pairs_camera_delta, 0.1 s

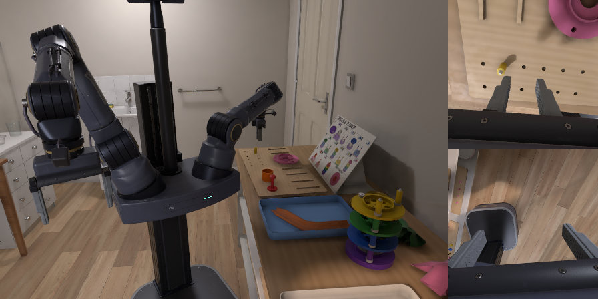R -300 122 603, 3 94 34, -87 19 -46, 110. L 206 -67 1725, 2 94 33, 10 33 -94, 35. Base. Camera 1410, -3 -94 -34

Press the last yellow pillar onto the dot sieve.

R: position x=+0 y=+0 z=+0 | L: position x=-13 y=+7 z=+43 rotation rx=+0.2 ry=+0.1 rz=-0.4 grip=+3 | base forward=+0 left=+0 turn_left=+0.0
